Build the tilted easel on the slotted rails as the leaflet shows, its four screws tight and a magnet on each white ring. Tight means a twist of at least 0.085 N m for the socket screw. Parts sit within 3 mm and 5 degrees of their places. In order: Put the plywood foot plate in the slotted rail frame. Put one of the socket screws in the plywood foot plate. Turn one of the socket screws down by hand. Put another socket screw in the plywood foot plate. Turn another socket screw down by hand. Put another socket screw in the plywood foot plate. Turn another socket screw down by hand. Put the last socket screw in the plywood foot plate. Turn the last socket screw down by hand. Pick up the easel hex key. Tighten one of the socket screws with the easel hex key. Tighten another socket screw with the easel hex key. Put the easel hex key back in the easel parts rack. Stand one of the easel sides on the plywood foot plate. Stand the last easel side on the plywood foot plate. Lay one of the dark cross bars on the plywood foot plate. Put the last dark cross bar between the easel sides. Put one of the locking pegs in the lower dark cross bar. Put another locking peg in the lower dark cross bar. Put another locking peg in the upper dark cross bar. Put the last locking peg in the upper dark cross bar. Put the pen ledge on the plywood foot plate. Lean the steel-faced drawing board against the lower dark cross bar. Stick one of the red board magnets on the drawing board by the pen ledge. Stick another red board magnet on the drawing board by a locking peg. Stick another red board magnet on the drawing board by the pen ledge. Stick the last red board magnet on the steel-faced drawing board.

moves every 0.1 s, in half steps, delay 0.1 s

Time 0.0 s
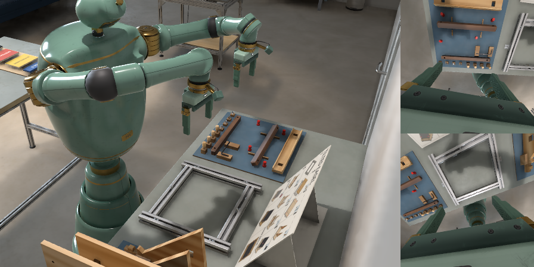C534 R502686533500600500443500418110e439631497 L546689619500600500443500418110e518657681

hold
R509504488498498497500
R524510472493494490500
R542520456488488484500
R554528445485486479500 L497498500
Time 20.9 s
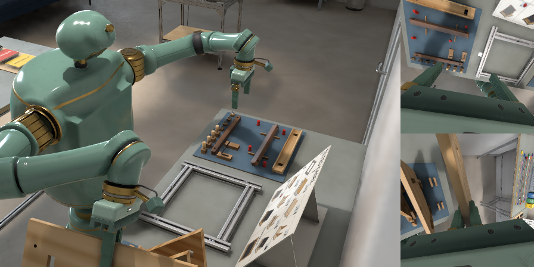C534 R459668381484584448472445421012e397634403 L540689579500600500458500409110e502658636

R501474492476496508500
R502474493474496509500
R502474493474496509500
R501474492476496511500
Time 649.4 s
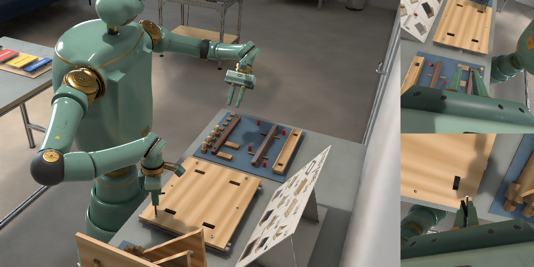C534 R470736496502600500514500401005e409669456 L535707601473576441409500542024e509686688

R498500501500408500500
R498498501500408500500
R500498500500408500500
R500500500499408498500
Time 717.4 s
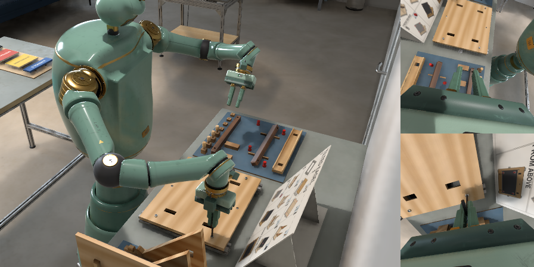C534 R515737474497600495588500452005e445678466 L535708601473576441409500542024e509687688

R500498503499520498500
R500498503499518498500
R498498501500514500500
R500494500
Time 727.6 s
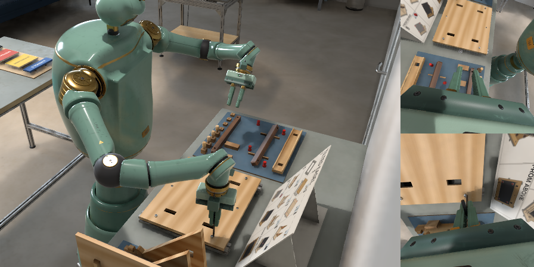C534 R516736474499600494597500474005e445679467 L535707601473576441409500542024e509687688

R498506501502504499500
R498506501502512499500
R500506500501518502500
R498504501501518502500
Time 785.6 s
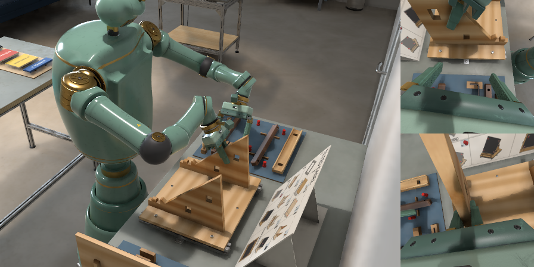C534 R530729542545587479457500409015e472677490 L533729577476579443418515555110e511699670

R475450513
R472448513
R474448512
R476454508
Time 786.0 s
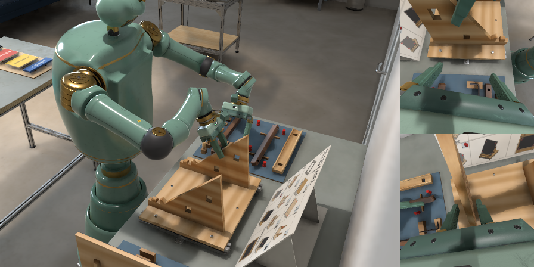C534 R526722544545587479458500409040e473672489 L533729577476579443418515555110e511699670

R484472505
hold
R498498501
hold
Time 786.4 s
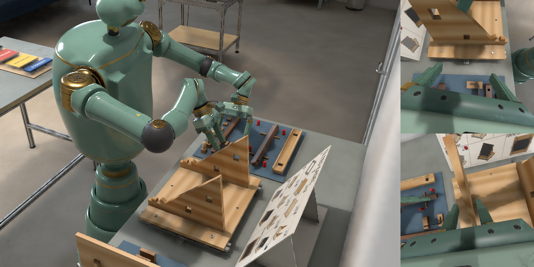C534 R522715546545587479458500409040e474666489 L533729577476579443418515555110e511699670

hold
hold
R497502502 L504504522500498500460
R492506506 L510508547500498503460
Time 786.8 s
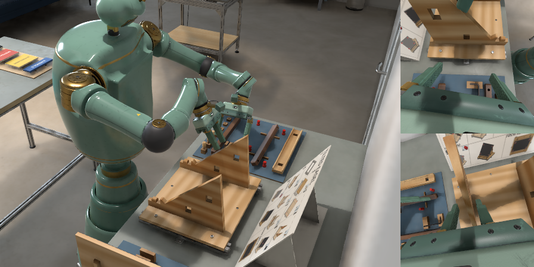C534 R522715546545587479457500409040e474666489 L533729577476579443418515555110e511699670

R488510511 L514512572501498504460
R487512512 L516516585501496504462
R485514514 L518518591501496504500
R484514512 L520518590501496504500
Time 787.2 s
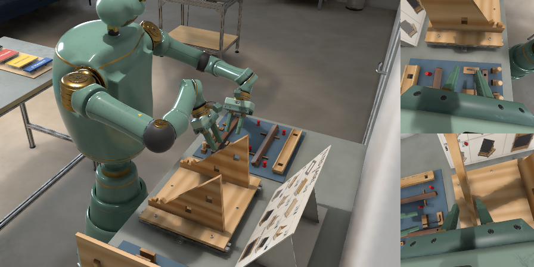C534 R520717548545587479458500409040e475667490 L536732593476578443416512552036e508698680

R484512512 L518518588501496504500
R486512511 L518518588501496504500
R487512512 L520520590502496506500
R485514514 L522518591502496506500
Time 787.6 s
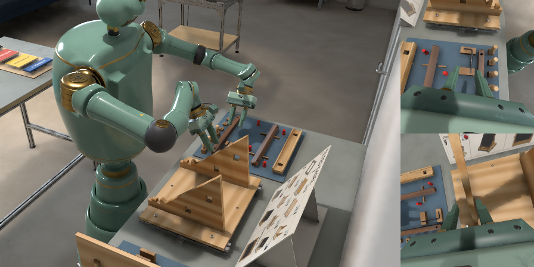C534 R517720551545587479458500409040e476668492 L541736612475578442414510550036e502695692

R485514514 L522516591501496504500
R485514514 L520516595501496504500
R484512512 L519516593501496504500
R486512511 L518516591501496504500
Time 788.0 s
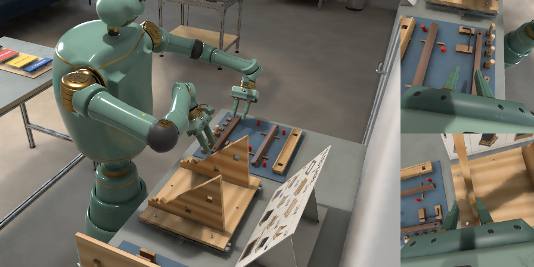C534 R514723554545587479457500409040e477669494 L546740632474577442412506547036e498691699

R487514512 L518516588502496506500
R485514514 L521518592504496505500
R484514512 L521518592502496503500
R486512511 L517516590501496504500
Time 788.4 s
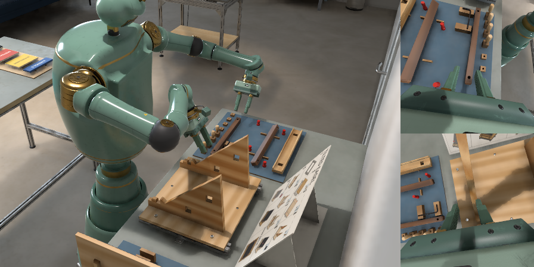C534 R511726556545587479457500409040e478671496 L550744651473577442411502545036e496688702

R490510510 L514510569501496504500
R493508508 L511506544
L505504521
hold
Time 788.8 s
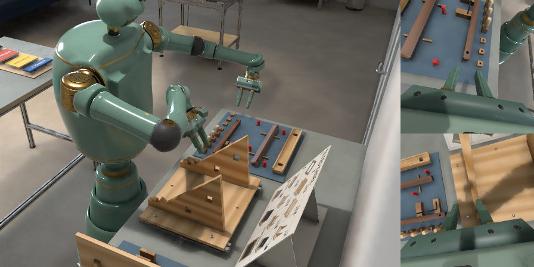C534 R509728558545587479458500409040e478672498 L553746665472576441410500543036e497688701

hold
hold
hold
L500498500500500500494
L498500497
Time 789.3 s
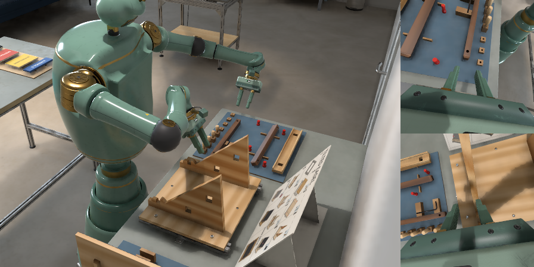C534 R509728558545587479458500409040e478672498 L553746665472576441410500543036e498688701

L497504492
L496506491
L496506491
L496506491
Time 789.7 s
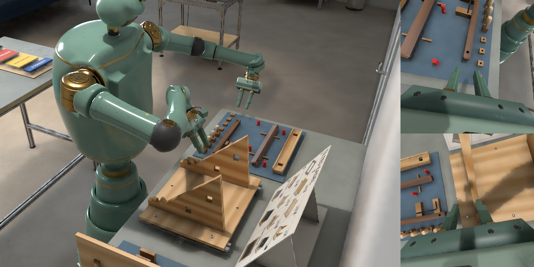C534 R509728558545587479457500409040e478672498 L553747663472576441410500543030e498688701

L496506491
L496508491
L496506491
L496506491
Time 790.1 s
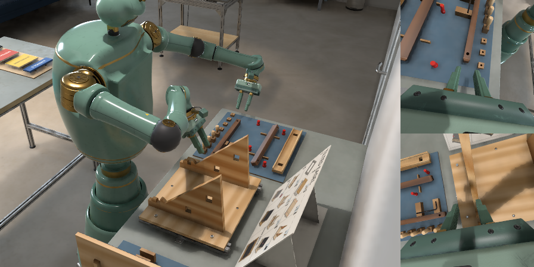C534 R509728558545587479457500409040e478672498 L552748661472576441410500543030e497689700

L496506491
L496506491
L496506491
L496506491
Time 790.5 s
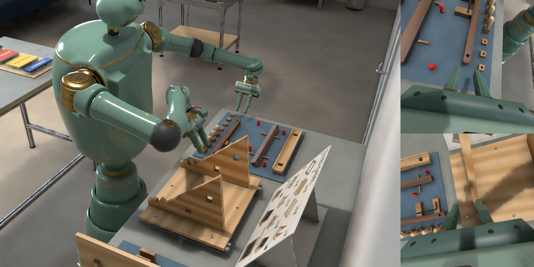C534 R509728558545587479457500409040e478672498 L551750660472576441410500543030e497690700

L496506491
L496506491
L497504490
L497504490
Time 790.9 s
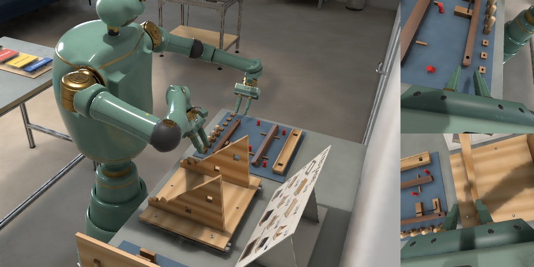C534 R509728558545587479457500409040e478672498 L550751658472576441410500543030e496691700

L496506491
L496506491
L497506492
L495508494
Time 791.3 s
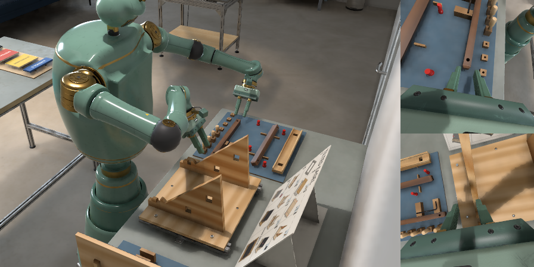C534 R509728558545587479457500409040e478672498 L550752655472576441410500543030e496692700

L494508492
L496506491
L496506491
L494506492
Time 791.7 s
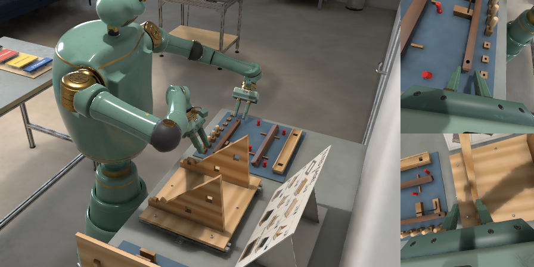C534 R509728558545587479457500409040e478672498 L549754654472576441410500543030e496693699

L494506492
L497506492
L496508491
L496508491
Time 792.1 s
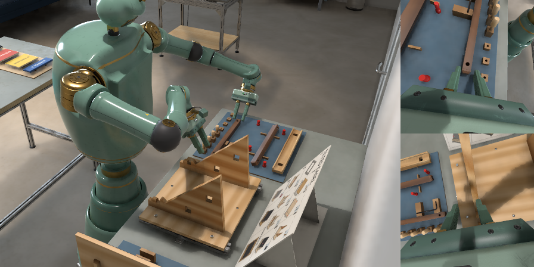C534 R509728558545587479457500409040e478672498 L548756652472576441410500543030e495694699

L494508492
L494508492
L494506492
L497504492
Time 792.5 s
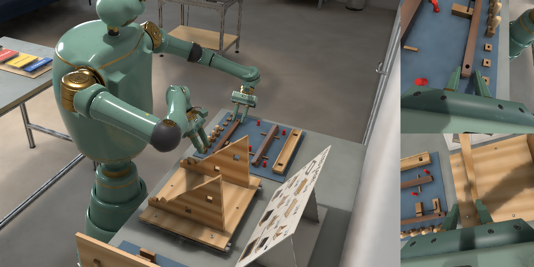C534 R509728558545587479457500409040e478672498 L547758650472576441410500543030e495695699

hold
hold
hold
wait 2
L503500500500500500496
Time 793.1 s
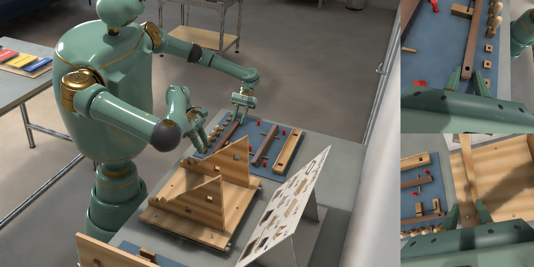C534 R509728558545587479457500409040e478672498 L547758649472576441410500543030e495695698

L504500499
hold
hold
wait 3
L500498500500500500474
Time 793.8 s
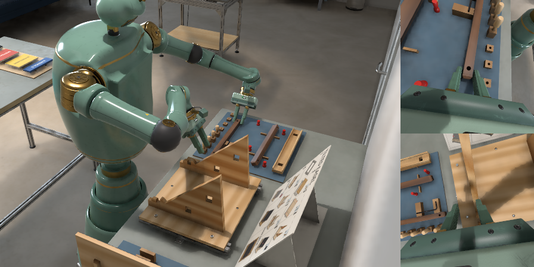C534 R509728558545587479457500409040e478672498 L547759649472576441410500543026e495696698

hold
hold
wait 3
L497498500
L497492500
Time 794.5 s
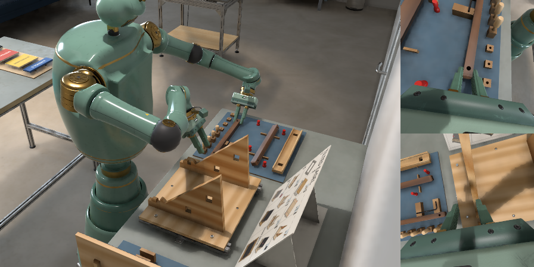C534 R509728558545587479457500409040e478672498 L548758649472576441410500543019e495696698

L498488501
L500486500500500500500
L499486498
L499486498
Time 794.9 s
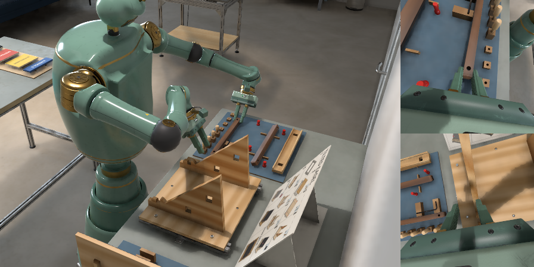C534 R509728558545587479457500409040e478672498 L547756649473577442410500543019e495695699

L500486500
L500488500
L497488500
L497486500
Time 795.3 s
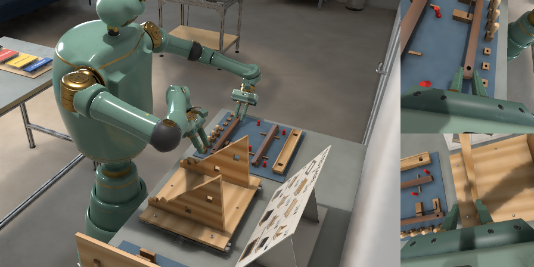C534 R509728558545587479457500409040e478672498 L547754649472577442410500543019e495693700

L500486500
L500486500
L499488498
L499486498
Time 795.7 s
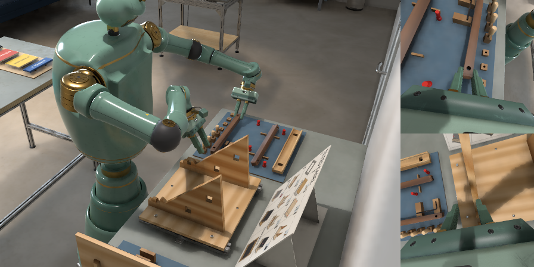C534 R509728558545587479457500409040e478672498 L547751649473577442410500543019e495692701

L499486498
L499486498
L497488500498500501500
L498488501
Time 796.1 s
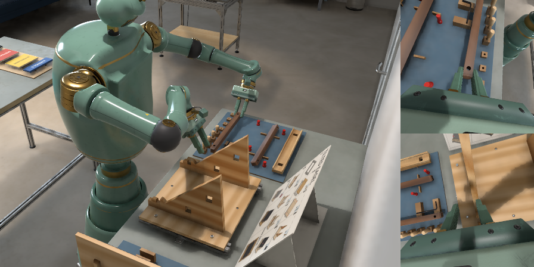C534 R509728558545587479457500409040e478672498 L547749649473576442410500543019e495691701

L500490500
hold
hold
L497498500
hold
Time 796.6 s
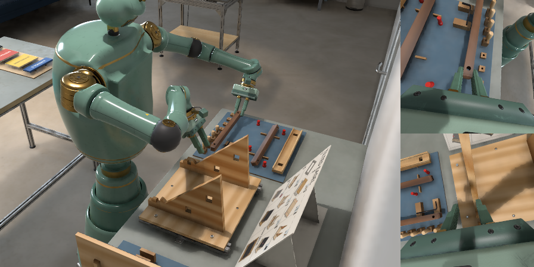C534 R509728558545587479457500409040e478672498 L547748649472576442410500543019e495690702

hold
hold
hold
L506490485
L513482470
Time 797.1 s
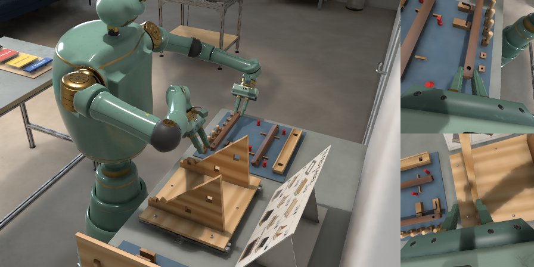C534 R509728558545587479458500409040e478672498 L547747649472576442409500543019e495690702

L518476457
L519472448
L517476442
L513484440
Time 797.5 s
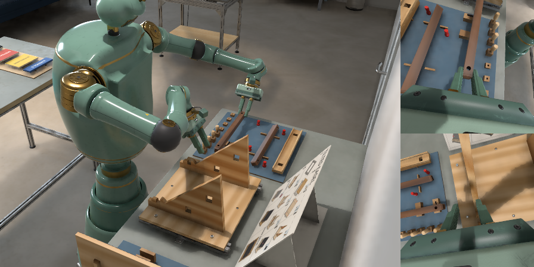C534 R509728558545587479457500409040e478672498 L551742639472576442410500543019e499691698

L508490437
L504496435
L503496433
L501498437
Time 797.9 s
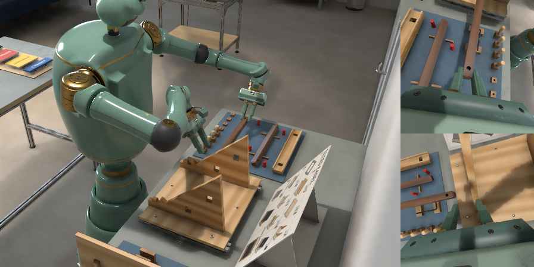C534 R509728558545587479457500409040e478672498 L553741626472576442410499543019e503693691

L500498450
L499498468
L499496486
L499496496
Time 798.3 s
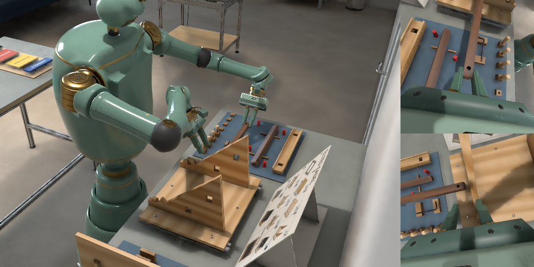C534 R509728558545587479457500409040e478672498 L553741616472576442410500543019e506695685

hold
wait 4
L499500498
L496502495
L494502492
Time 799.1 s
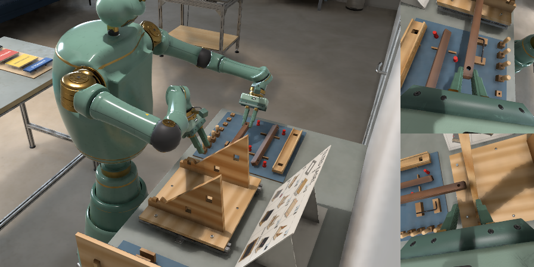C534 R509728558545587479457500409040e478672498 L553741616472576442410500543019e506695685

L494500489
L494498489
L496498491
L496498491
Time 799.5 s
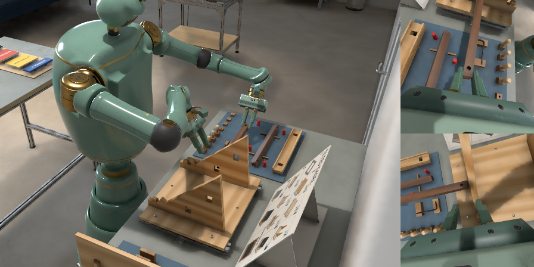C534 R509728558545587479457500409040e478672498 L552741614472576442410500543019e506696685

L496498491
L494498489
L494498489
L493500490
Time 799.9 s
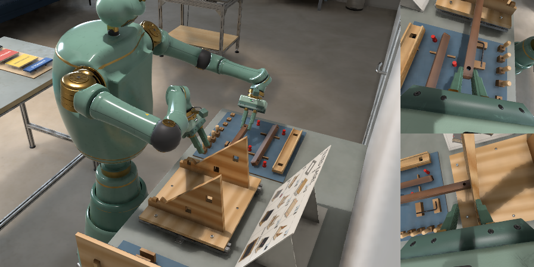C534 R509728558545587479457500409040e478672498 L551741612472576441410500543019e506696684

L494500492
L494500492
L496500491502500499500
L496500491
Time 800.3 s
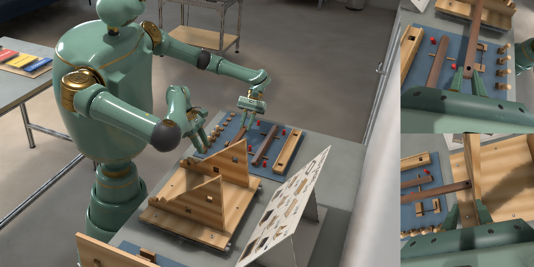C534 R509728558545587479457500409040e478672498 L550741610472576441409500543019e506697684

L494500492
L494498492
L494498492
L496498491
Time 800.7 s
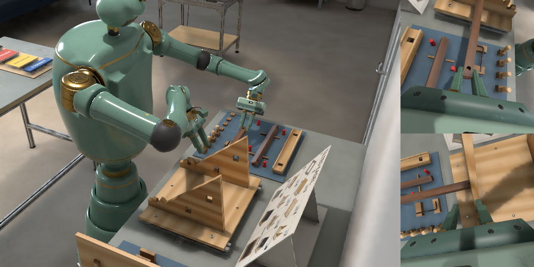C534 R509728558545587479457500409040e478672498 L549741608473576441409500542019e506697683

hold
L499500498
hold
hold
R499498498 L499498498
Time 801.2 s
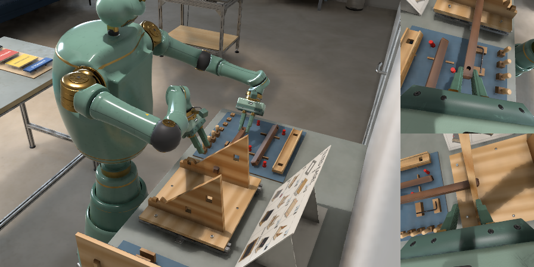C534 R509728558545587479457500409040e478672498 L549741607472576441409500542019e506697683

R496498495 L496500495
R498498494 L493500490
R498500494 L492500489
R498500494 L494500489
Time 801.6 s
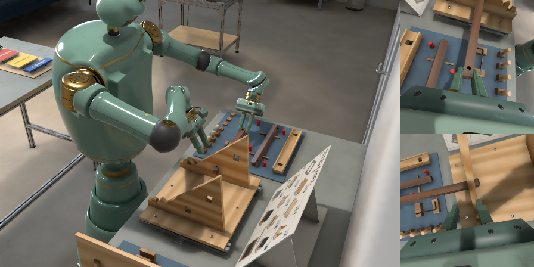C534 R509728557545587479457500410040e478672497 L548741606473576441409500542019e506698682

R495500494 L494500489
R497498492e495506494 L494500489
R498498494 L494498489
R498500494500502500500 L494498489
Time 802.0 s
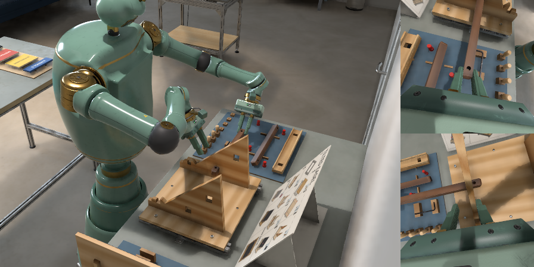C534 R509728556545587479458500409040e477672496 L547742604472576441409500542019e507698682

R498500494 L494498489
R497500492 L494500489
R497498492 L494500489
R498498494 L494498489
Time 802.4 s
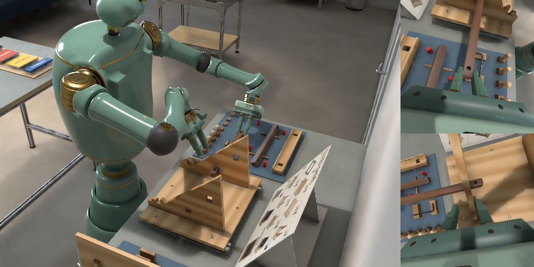C534 R508728554545587478457500410040e477673495 L546741601472576441409500542019e507699681

R498498494 L494498489
R498498494 L494498489
R498498494 L493500488
R498498494 L494500489
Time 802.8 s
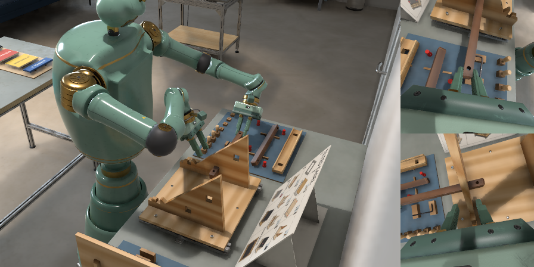C534 R508728553545587478457500410040e476672493 L545741599473576442409500542019e507699680

R498500494 L494500489
R498500494 L494498489
R497500492 L494498489
R498498491 L494498489
